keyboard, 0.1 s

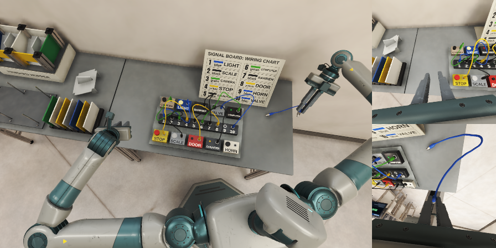R 553 911 413, -36 76 -54, 90 14 -41, 12. L -285 888 330, -1 82 57, 100 0 1, 24. Base. Camera 1157, 0 94 35, 100 0 0

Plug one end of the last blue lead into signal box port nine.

R> a6 r21 s7 i1 j1 x12
